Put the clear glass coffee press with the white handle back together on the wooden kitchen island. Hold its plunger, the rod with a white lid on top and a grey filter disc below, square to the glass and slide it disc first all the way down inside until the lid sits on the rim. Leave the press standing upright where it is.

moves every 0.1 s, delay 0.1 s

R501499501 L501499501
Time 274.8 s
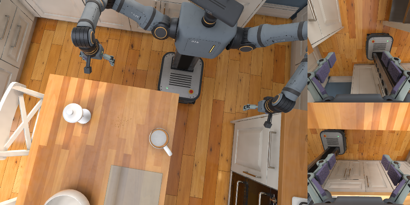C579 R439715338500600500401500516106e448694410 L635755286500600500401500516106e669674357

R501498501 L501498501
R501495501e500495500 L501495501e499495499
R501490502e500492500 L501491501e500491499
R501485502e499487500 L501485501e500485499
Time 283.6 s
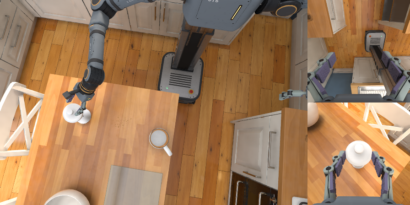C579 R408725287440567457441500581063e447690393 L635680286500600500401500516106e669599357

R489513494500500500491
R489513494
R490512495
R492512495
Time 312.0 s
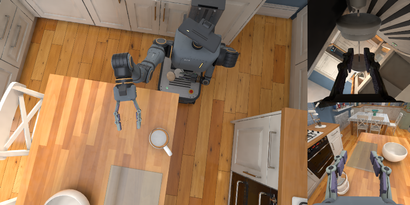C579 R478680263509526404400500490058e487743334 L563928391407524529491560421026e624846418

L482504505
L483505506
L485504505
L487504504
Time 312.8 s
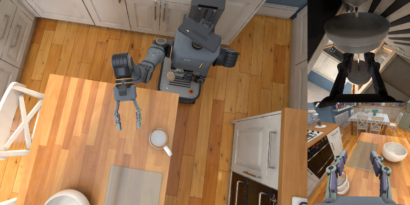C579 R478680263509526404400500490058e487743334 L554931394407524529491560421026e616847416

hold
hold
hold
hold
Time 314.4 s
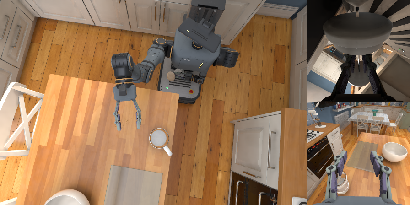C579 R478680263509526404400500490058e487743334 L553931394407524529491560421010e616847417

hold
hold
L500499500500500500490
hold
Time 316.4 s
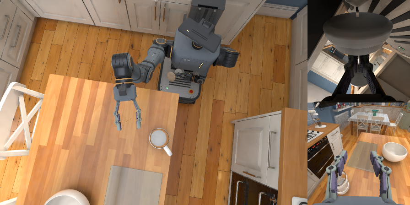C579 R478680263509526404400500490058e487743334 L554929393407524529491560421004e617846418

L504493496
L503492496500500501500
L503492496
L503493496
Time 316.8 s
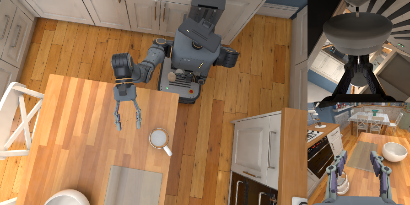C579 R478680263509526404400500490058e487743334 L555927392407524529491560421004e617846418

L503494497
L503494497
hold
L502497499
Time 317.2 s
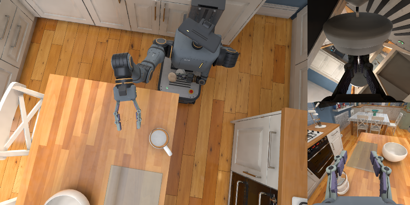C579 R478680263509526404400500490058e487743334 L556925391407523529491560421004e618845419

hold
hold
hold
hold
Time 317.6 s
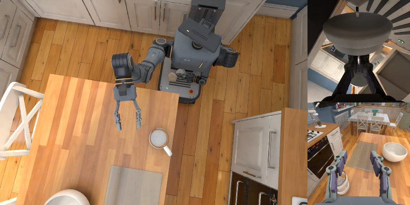C579 R478680263509526404400500490058e487743334 L556925390407523529491560421004e618845419

hold
hold
hold
hold
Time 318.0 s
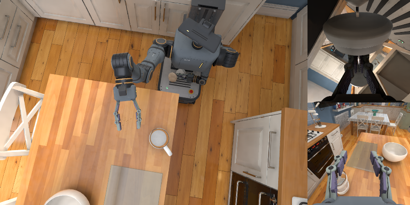C579 R478680263509526404400500490058e487743334 L556925390407523529491560421004e618845419

hold
L501498499499500500500
L501497498497501501500
L501496496495501501500
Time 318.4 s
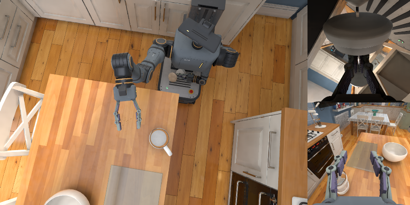C579 R478680263509526404400500490058e487743334 L556925390407524529491560420004e618845419

L501495495493501502500
L502494494491501503500
L502493492490502503500
L502492491488503504500
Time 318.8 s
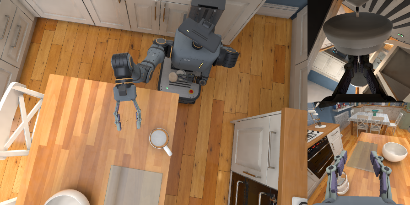C579 R478680263509526404400500490058e487743334 L557923388407524528487551415004e619845420

L502491490486503504500
L502490489484503505500
L502490489484503505500
L502490489484503505500
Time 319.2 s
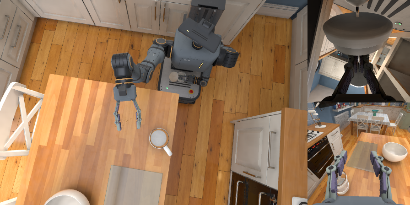C579 R478680263509526404400500490058e487743334 L558920384407524527482534408004e620844420

L502490489485503505500
L502490489485502505500
L502490489485502505500
L502490490484503504500
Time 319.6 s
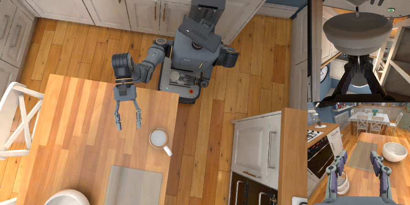C579 R478680263509526404400500490058e487743334 L558917380406524526478516404004e621844420

L503490490484503504500
L503490490484503504500
L503491489484503505500
L502491489484503505500
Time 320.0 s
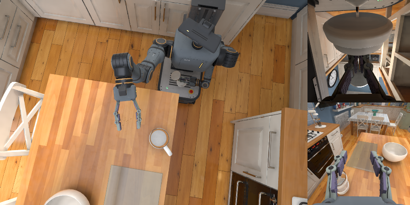C579 R478680263509526404400500490058e487743334 L559914377406524525474497404004e622844420

L502490489484503504500
L502490490484503504500
L503491490484503504500
L503491490484503504500
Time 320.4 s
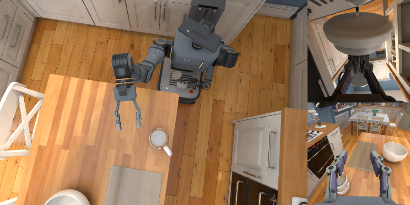C579 R478680263509526404400500490058e487743334 L560911373406524524471477407004e623844420

L503491490484503504500
L502491491484503504500
L502492491484503504500
L502492490484503504500
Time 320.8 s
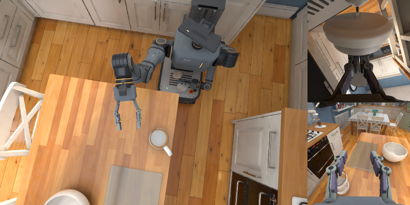C579 R478680263509526404400500490058e487743334 L560908370406524523469461413004e624844420

L503492490484503504500
L503492490484503504500
L503491490484503504500
L502492490484503504500
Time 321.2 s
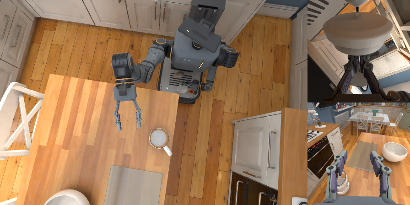C579 R478680263509526404400500490058e487743334 L561906366405524522468442425004e626845419

L502492491484503504500
L501492491484503504500
L501493491484503503500
L502493492484503503500
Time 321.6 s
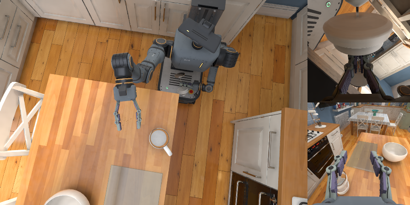C579 R478680263509526404400500490058e487743334 L562903363405524520468428438004e627845418

L502493492484503503500
L502492492483503504500
L502492492484503503500
L502493493485503503500
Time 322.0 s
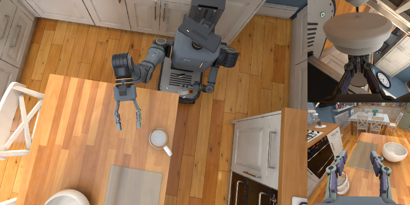C579 R478680263509526404400500490058e487743334 L562901360405524519469418452004e628845418

L502494494487502503500
L501495495488502503500
L501495496490502502500
L500496497492501501500
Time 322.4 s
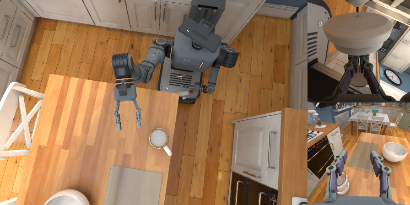C579 R478680263509526404400500490058e487743334 L563899358405524518471410466004e629846417

L500497498495501501500
hold
hold
L501499500499500500500
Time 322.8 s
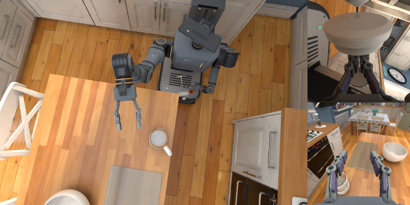C579 R478680263509526404400500490058e487743334 L563899357405524518471408472004e629846417

hold
hold
hold
L500499500499500500500
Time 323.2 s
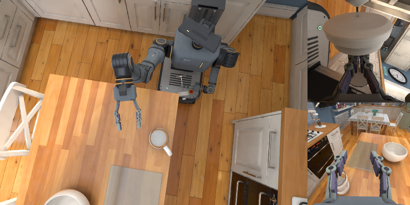C579 R478680263509526404400500490058e487743334 L563899357405525518471408472004e629846417

L500498499497501501500
L500497498495501501500
L501496497493502501500
L501495497491502502500
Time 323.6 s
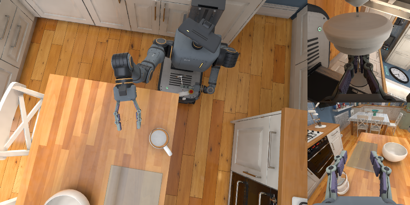C579 R478680263509526404400500490058e487743334 L563898357405524518472407476004e629846417

L501495496489502502500
L501494494486502503500
L502493493485503503500
L502493492484503503500
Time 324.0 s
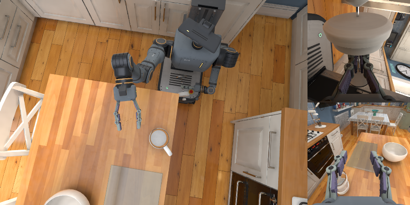C579 R478680263509526404400500490058e487743334 L563897355405525517473404489004e630846417

L502493493484503503500
L501494493484503503500
L501494493483503502500
L501493493483503502500
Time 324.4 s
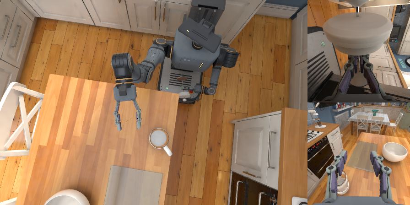C579 R478680263509526404400500490058e487743334 L564894352404525516477403511004e632846416

L502493494484503502500
L502494495484503503500
L502494495484503503500
L502494494483503503500
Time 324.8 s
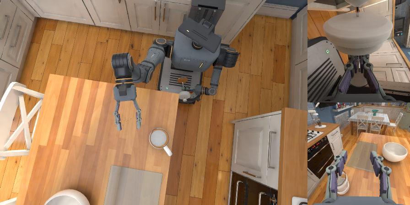C579 R478680263509526404400500490058e487743334 L564893350404525515480407530004e633846415

L502494494483503502500
L502495494484503502500
L501495494484503502500
L501495495484503503500
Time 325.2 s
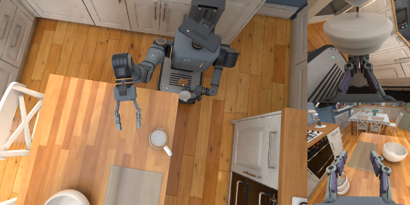C579 R478680263509526404400500490058e487743334 L565891348404525514483413546004e634847414

L501495495483503503500
L501495495484503502500
L501495495484503502500
L501495495484503502500
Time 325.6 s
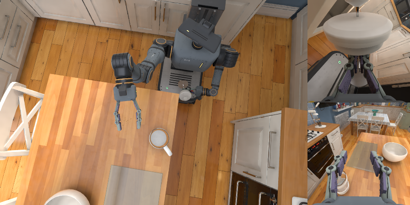C579 R478680263509526404400500490058e487743334 L565889346404525512488424564004e635847413

L501495495483503502500
L501495495483504502500
L502496496483504502500
L502496496484503502500
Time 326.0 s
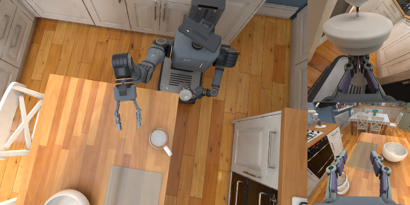C579 R478680263509526404400500490058e487743334 L565888344404525511492436577004e636847413

L502496496484503502500
L501496497484503502500
L501496497484503502500
L501496497484503501500
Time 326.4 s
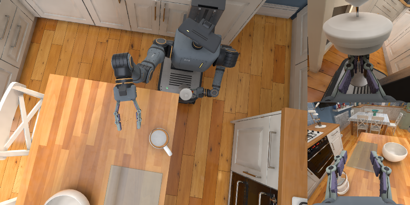C579 R478680263509526404400500490058e487743334 L566887343404525510497454589004e638847412

L501496497483503501500
L501497497483503501500
L500497498483503502500
L500497498484503502500
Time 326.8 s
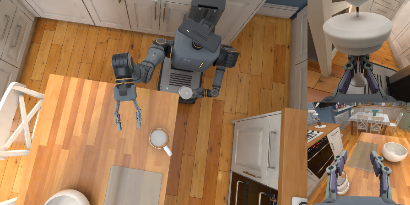C579 R478680263509526404400500490058e487743334 L566886342404526509501472596004e639847412

L500497498484503502500
L501498499485503501500
L501498499487503501500
L501499500489502501500
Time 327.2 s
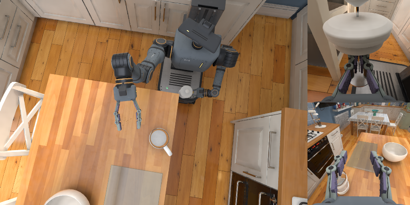C579 R478680263509526404400500490058e487743334 L566886341404526508505488599004e639847412

L500499500491502501500
L500499500492501500500
L500498500494501500500
hold
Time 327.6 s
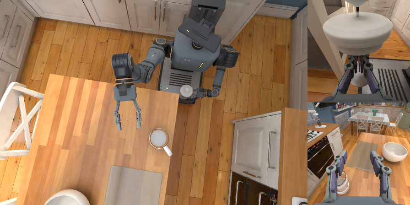C579 R478680263509526404400500490058e487743334 L566886341404526507507498600004e639847412

hold
hold
hold
hold
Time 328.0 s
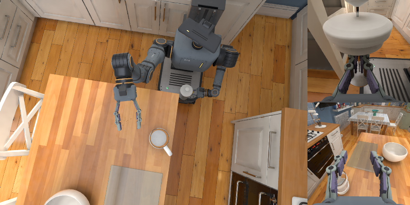C579 R478680263509526404400500490058e487743334 L566885341404526507507500600004e639847412

L500497500
Re499501498 L500496500e500498499
Re498502496 L500493501e500495499
Re497502494 L500492501e499492499
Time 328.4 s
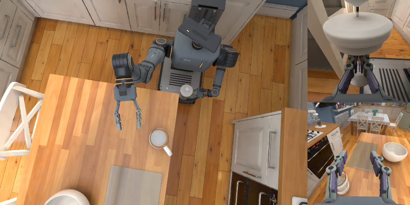C579 R478680263509526404400500490058e487743334 L566885341404526507507500600004e639846412

R500500501e496503493 L500490501e499491499
Re496503492 L500489500e500490499
Re496502492 L500487500e500488499
Re495502492 L500485500e500486499
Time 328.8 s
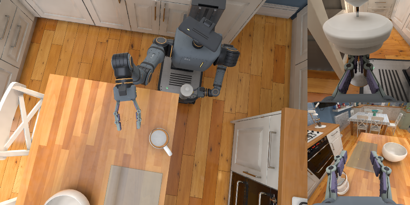C579 R478680263509526404400500490058e486744331 L566881341404526507507500600004e639842412

Re495502492 L500483501e500484499
Re494502492 L500482501e500483499
Re494502492 L501480501e500481499
Re493502492 L501479501e500480499
